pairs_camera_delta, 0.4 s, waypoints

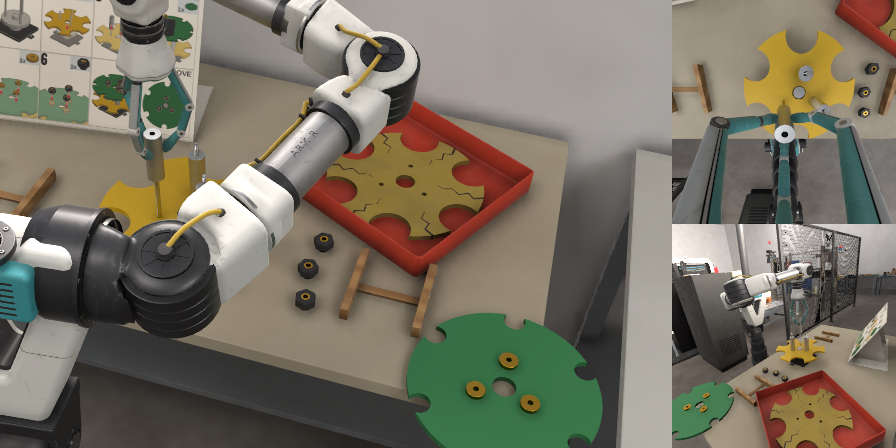R -287 -122 1444, -7 73 68, 70 52 -49, 21, tips 0 -16 198, 15 9 199, -15 9 199. Base. Camera 1140, 7 -73 -68

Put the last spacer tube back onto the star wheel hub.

position x=-5 y=+55 z=+52 rotation rx=+0.0 ry=-0.1 rz=+0.0 grip=-15 thumb thumb_x=+0 thumb_y=+12 thumb_z=-4 index index_x=-18 index_y=-9 index_z=-7 middle middle_x=+21 middle_y=-11 middle_z=-9
